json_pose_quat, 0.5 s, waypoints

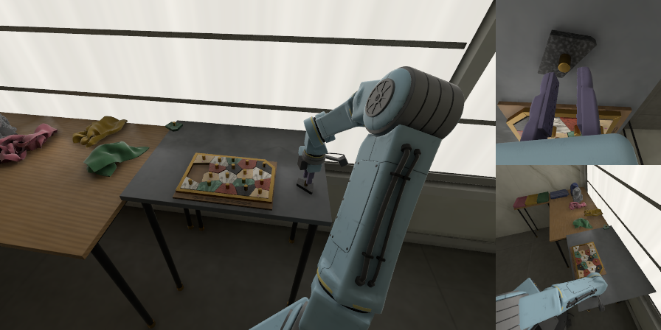R 446 -299 893, 0 -1 -100, -95 32 0, 21. Base. Head -27 40. Camera 16 146 1447, 68 -35 -64, -45 -89 0
{"arm": {"position": [0.446, -0.299, 0.893], "rotation": [0.002, 0.581, -0.814, 0.002], "gripper": 0.021}, "base": [0.000, 0.000, 0.000], "head": [-0.470, 0.698]}

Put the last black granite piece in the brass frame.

{"arm": {"position": [0.454, -0.301, 0.867], "rotation": [-0.002, 0.582, -0.814, 0.000]}}
